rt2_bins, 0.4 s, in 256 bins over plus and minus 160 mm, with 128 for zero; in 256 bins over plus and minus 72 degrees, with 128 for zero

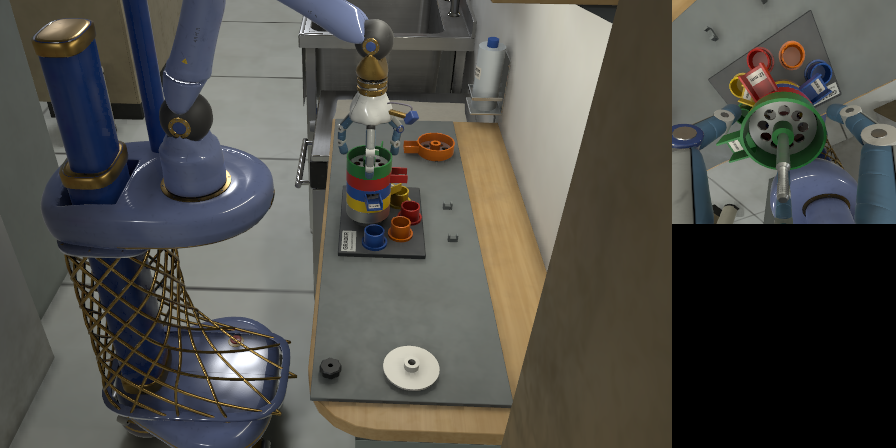R 453 -60 1039, 0 0 -100, -86 -51 0, 106, tips 0 -61 147, 53 30 147, -53 30 147. Base. Camera 433 -1232 1742, -3 80 -60, 100 4 0

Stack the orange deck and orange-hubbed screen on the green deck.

0 133 135 145 128 128 132 63 128 128 128 128 128 128 128 128 128 128 128 128
